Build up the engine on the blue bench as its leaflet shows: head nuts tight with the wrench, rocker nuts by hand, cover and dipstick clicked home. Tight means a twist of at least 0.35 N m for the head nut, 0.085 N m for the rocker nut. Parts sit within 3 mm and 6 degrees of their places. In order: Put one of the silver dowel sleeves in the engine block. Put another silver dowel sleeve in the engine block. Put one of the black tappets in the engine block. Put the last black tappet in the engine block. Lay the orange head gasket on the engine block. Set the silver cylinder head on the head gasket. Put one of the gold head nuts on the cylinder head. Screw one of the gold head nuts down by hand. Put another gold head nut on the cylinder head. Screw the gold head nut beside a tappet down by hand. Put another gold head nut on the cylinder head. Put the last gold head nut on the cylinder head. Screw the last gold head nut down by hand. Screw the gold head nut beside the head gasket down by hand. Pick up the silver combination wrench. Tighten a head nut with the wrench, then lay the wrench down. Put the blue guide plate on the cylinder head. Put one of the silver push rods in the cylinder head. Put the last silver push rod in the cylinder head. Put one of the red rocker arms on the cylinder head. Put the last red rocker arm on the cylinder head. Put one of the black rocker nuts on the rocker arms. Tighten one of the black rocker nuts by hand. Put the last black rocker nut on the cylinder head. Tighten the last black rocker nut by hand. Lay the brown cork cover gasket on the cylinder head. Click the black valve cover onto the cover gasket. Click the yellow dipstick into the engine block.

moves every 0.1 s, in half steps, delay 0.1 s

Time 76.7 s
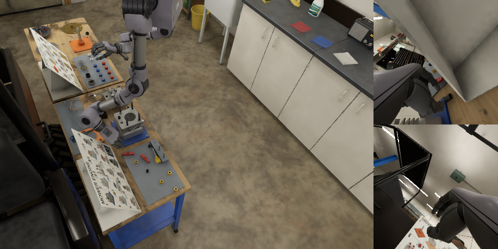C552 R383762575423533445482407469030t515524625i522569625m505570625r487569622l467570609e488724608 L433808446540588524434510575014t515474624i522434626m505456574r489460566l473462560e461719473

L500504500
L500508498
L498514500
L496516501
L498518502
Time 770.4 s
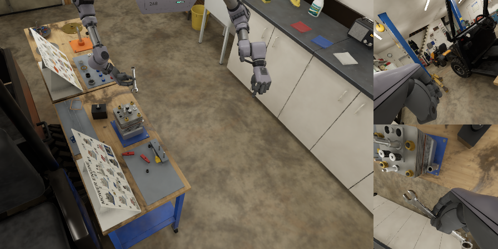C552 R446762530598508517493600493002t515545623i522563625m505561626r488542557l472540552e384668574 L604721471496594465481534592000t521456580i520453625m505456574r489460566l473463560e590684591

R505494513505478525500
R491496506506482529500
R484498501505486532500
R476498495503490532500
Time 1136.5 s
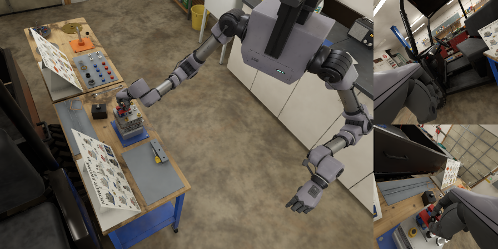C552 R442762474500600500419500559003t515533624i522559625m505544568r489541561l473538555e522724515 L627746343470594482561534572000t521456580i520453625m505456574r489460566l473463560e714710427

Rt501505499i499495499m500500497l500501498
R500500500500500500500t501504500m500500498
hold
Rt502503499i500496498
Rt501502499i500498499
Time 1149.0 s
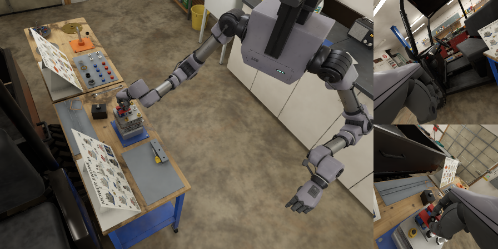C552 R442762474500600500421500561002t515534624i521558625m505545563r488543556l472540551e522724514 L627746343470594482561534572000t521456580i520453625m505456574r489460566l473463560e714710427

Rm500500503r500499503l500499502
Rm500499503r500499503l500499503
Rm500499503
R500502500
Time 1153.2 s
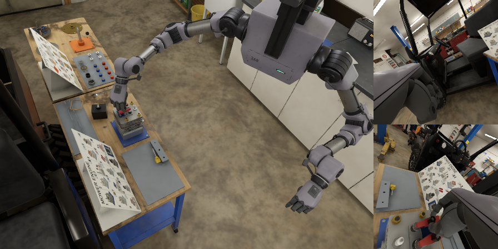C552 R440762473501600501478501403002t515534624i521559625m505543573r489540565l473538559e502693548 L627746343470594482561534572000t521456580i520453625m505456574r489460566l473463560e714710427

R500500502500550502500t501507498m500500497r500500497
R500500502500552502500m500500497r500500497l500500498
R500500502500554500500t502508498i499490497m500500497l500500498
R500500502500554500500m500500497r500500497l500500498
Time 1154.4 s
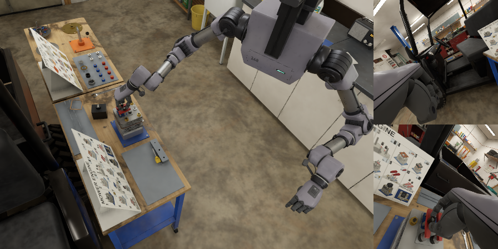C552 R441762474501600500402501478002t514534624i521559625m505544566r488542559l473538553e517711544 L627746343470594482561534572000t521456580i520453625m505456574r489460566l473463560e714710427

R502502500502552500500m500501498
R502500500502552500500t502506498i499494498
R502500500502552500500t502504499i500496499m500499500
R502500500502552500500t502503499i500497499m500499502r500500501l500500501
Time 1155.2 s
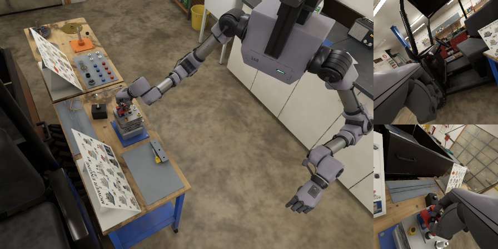C552 R441762474500600500414500550003t515533624i521558625m505544568r488541560l473538555e522724519 L627746343470594481561534572000t521456580i520453625m505456574r489460566l473463560e714710427

R502500500502520500500t502511498i499490497m500500498r500501499l500501499
Rt502511497m500500497r500501497l500500498
Rt501507498i499493497m500500497l500501498
Rt502504499i500495498m500501498r500501498l500501498
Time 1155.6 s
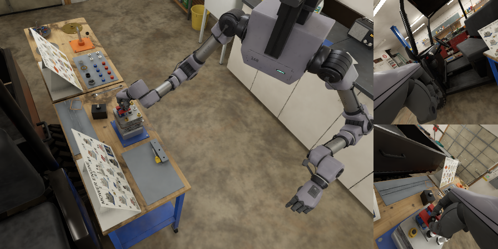C552 R442762474500600501421500561001t515534624i521558626m505544566r488542559l473539554e522724513 L627746343470594482561534572000t521456580i520453625m505456574r489460566l473463560e714710427

Rt502503499i500496498m500501500l500500499
Rt501502500i500498500m500500501r500500501
Rt500501500i500499500r500499501l500499501
Rt499500500i500500501
Ri500501500
R500502500t500499500
Rt500498499i500502499
Rt501495499i501505499m500500501l500500501
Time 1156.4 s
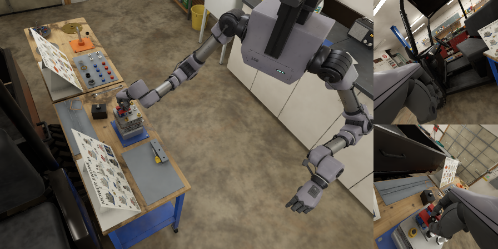C552 R442762474500600501420500561004t514533624i522560626m505544566r488542559l473539554e522724513 L627746343470594482561534572000t521456580i520453625m505456574r489460566l473463560e714710427

Rt501495500m500499504r500499504l500499503
Rt500497500i500503500m500500505r500499505l500499504
Rt500499501m500500506r500499505l500499504
R500500500500488500500r500500503
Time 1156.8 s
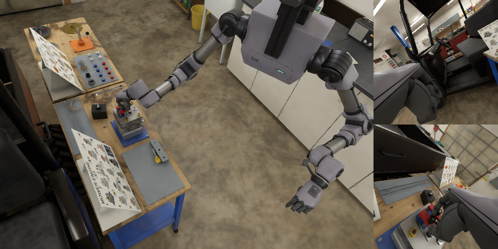C552 R442762474500600501420500561011t515528624i522565625m505543570r489541562l473538556e522724513 L627746343470594482561534572000t521456580i520453625m505456574r489460566l473463560e714710427

R498500500500470500500r500500502l500500502
R498500502500448500500m500500501
R498500500498430500500
R498498500498420498500r500500501
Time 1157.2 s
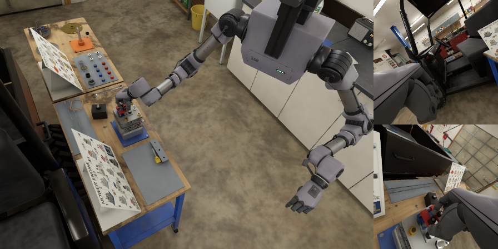C552 R441762474500600501410500544011t515528625i522565625m505544574r489540565l473538559e523724520 L627746343470594482561534572000t521456580i520453625m505456574r489460566l473463560e714710427

R496498501500416498500
R496498499498414500500
R498500498498416500500
R500500498498416498500
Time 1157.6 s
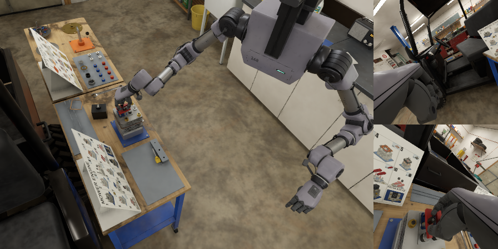C552 R441762474500600502401500487011t515528625i522565625m505544574r489540566l473538559e519715539 L627746343470594482561534572000t521456580i520453625m505456574r489460566l473463560e714710427

R498498498498416498500
R496498499498416498500
R496498501498418498500
R498498498498416498500
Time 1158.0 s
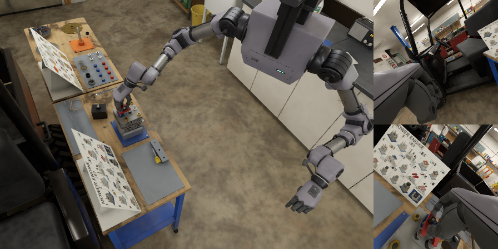C552 R440762473500600502425501434011t515528625i522565625m505544574r489540566l473538560e511701551 L627746343470594482561534572000t521456580i520453625m505456574r489460566l473463560e714710427

R498498498500418498500
R497498497498430498500
R499498496498444498500t500501500
R500498500498464498500t500505500i500497500
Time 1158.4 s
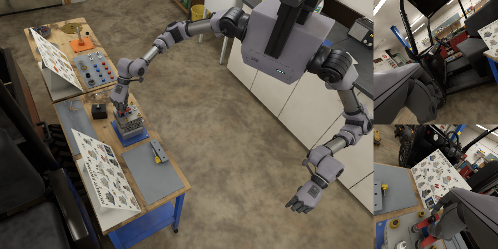C552 R440762473500600501471501404011t515528625i522565625m505544574r489540566l473538560e503693549 L627746343470594482561534572000t521456580i520453625m505456574r489460566l473463560e714710427

Rt500506500i499496500
Ri500496500
Rt500502499i500499500
Rt501506498i500494498m500500499r500500499l500500499
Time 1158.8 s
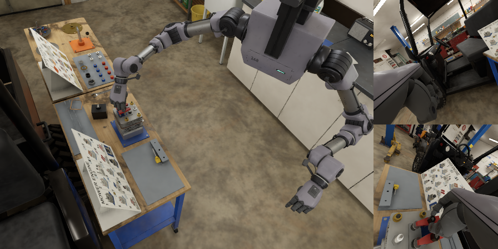C552 R440762473500600500487500401004t515533625i522561626m505544574r489540566l473538560e502693547 L627746343470594482561534572000t521456580i520453625m505456574r489460566l473463560e714710427

Rt501511496i499489496m500500497r500500497l500500497
Rt501514495i499487495
Rt502513496m500500497r500500497
R500500500500508500500m500500497r500500497l500500498
R500500500500520500500m500500497l500500498
R500500502502534500500m500500497r500500497l500500498
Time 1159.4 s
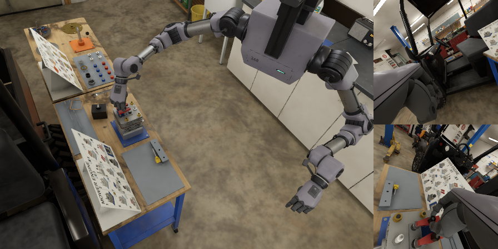C552 R440762473500600500485500401000t514536623i522559625m505544570r489541562l473538556e502693547 L627746343470594482561534572000t521456580i520453625m505456574r489460566l473463560e714710427

R500500502502544502500m500500497l500500498
R500500500500550502500m500500497r500501497l500501498
R500500500498552500500
R500500500498552500500m500500497r500501498l500501498
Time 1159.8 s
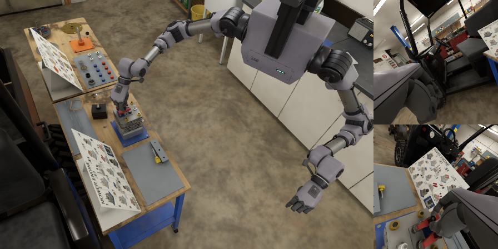C552 R440762473500600501457501410000t514536623i522559625m505544566r488541559l473538554e505694551 L627746343470594482561534572000t521456580i520453625m505456574r489460566l473463560e714710427

R500500500500554502500
R500500500500554502500m500501498r500501498l500501498
R500500500500554500500
R500500500500554500500
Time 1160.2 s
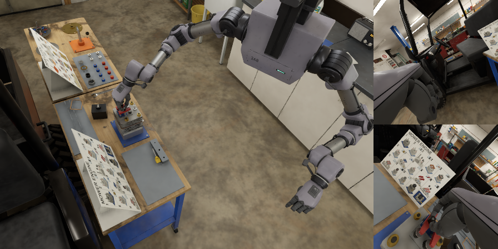C552 R440762474500600501427501432001t514536624i522559624m505544563r488542557l473539552e510700552 L627746343470594482561534572000t521456580i520453625m505456574r489460566l473463560e714710427

R500500500500554500500
R502500500500552502500
R500500500502552502500
R502500500502554500500
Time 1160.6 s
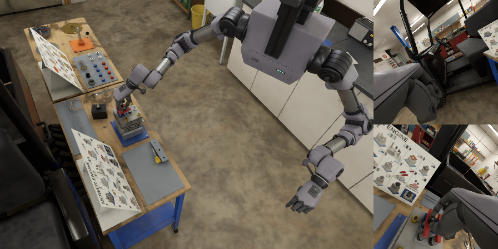C552 R441762474500600500407500464001t514536624i521559624m505545563r488542556l472539551e516709546 L627746343470594482561534572000t521456580i520453625m505456574r489460566l473463560e714710427

R500500500500554500500
R500500500500552500500
R502500498502552500500t505513496l500501500
R502500498502554500500
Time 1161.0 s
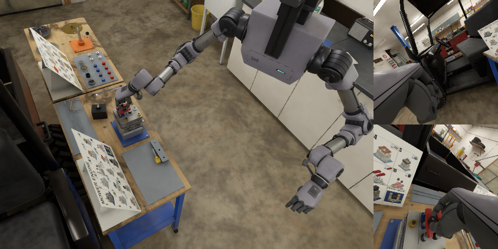C552 R441762474500600500400500501001t513536624i521559624m505545563r488542556l472539551e520718536 L627746343470594482561534572000t521456580i520453625m505456574r489460566l473463560e714710427

R502500498502554500500
R500500500502554500500
R502500498502552500500
R502500498502546500500
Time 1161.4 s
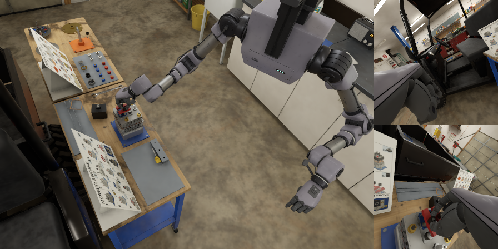C552 R441762474500600500408500538001t513536624i521559624m505545563r488542556l472540551e522723523 L627746343470594481561534572000t521456580i520453625m505456574r489460566l473463560e714710427

R502500498500534498500
R499500496500520498500
hold
hold
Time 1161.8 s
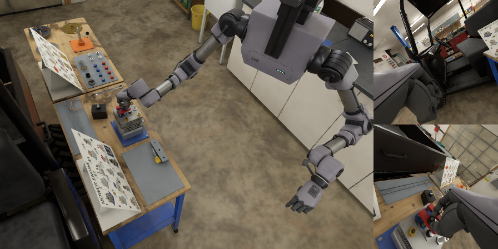C552 R442762474500600500420500560000t513537623i521558624m505545563r488542556l472540551e522724514 L627747343470594482561534572000t521456580i520453625m505456574r489460566l473463560e714710427

R499500496500500500500t507511497i499491497
hold
Rt507510497
Rt506509497i499492497
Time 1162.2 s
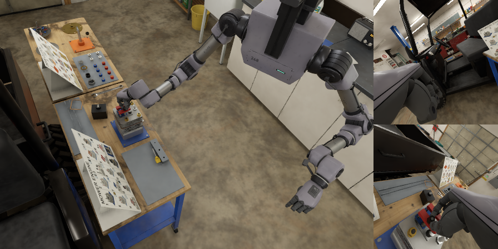C552 R442762474500600501421499561000t513537624i521558625m505545563r488542556l472540551e522724514 L627747343470594482561534572000t521456580i520453625m505456574r489460566l473463560e714710427

Rt506508498i499493498
R497500495t506507498i499494498
Rt503504499i500497499
Rt500501500i500500499
Rt500499500i500501500
hold
Rt501499500i500501500
Rt502499500
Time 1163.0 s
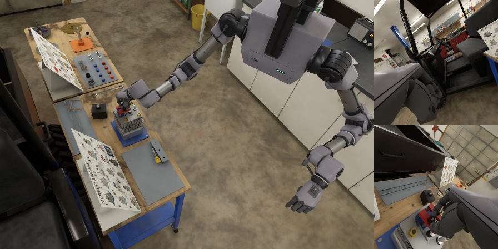C552 R442762474500600501421500561002t512535624i522560625m505545563r488542556l472540551e522724513 L627746343470594482561534572000t521456580i520453625m505456574r489460566l473463560e714710427

Rt502497500i500503500
Ri500503500
Rt501498499
Ri500500499m500500501r500500501
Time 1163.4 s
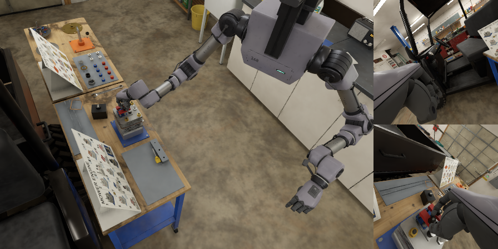C552 R442762474500600500421500561007t514532624i522564625m505545563r488542556l472540551e522724513 L627746343470594482561534572000t521456580i520453625m505456574r489460566l473463560e714710427

R500500500500494500500t501497500i500500501m500499505r500498505l500499504
R500500500500486500500t501497501m500499506r500499505
R498500502500476500500i500501501m500500506r500499505l500499504
R498500502500468498500m500500506r500499505l500499504
R498500500500462500500i500501500m500500505r500499505l500499504
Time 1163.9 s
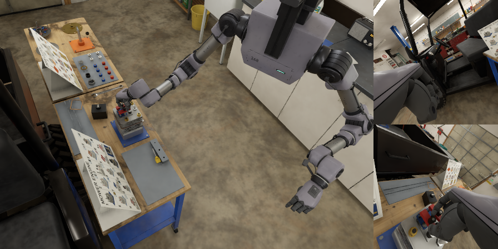C552 R441762474500600501416500554010t515529624i522564626m505544568r488541561l472539555e522724516 L627746343470594482561534572000t521456580i520453625m505456574r489460566l473463560e714710427

R498500500500460500500m500500504l500499504
R500502500500460500500m500500502l500499502
R498500500498462500500
R498500500498460500500
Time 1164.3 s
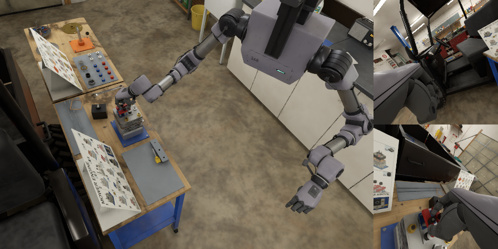C552 R441762474500600501404500528011t515528624i522565626m505544574r489540566l473538559e522722525 L627746343470594482561534572000t521456580i520453625m505456574r489460566l473463560e714710427

R498500500500460498500
R500500500500466498500
R500498500498474500500
R500498500498484500500
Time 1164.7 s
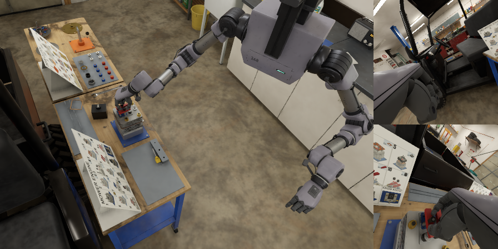C552 R441762474501600501400501501010t515528624i522565626m505544574r489540566l473538559e520718535 L627746343470594482561534572000t521456580i520453625m505456574r489460566l473463560e714710427

hold
hold
hold
Rt501504500i500497500
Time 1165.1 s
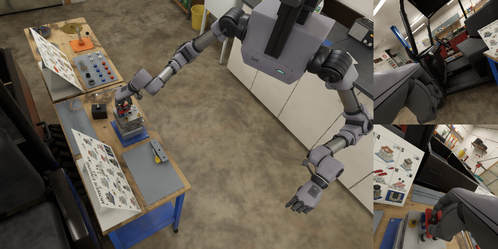C552 R441762474501600500400501494010t515528624i522565626m505544574r489540566l473538559e520717537 L627746343470594482561534572000t521456580i520453625m505456574r489460566l473463560e714710427

Rt500505500i499495500
Rt500505500
Rt500502500
Rt501507498i500493498m500500499
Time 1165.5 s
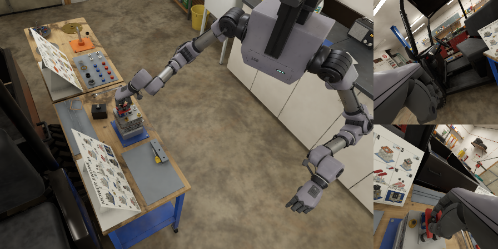C552 R441762474501600500400501494004t515533625i522560626m505544574r489540566l473538559e520717537 L627746343470594482561534572000t521456580i520453625m505456574r489460566l473463560e714710427

Rt502515495i499485494m500500497r500500497l500500498
Rt502521492i498480491
Rm500500497r500500497l500500497
Rm500500497r500500497
Rm500500497l500500498
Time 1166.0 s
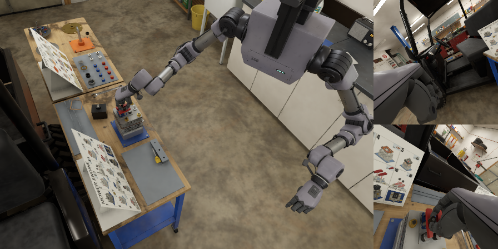C552 R441762474501600500400501494000t514535624i521558625m505544571r489540562l473538557e520717537 L627746343470594482561534572000t521456580i520453625m505456574r489460566l473463560e714710427

R498500500500502500500m500500497r500500497l500500498
R500500500500508500500t503518493i498483492m500500497r500501497l500500498
R500500500500516500500t504518494i499483493m500500497l500501498
R500500500500522500500t504517494i499484493m500500497r500501498l500501498
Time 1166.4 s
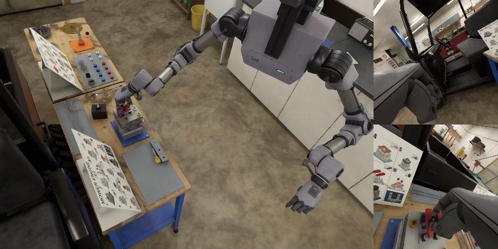C552 R441762474500600500400500498000t514535624i521557625m505544567r488541559l473538554e520717537 L627746343470594482561534572000t521456580i520453625m505456574r489460566l473463560e714710427

R500500500500524500500m500500497r500501498l500501498
R500500502502526500500t504516495i499485494m500501498l500501498
R500500502502526500500t504515495i499486494r500501499
R500500502500526500500m500501499r500501499l500501499
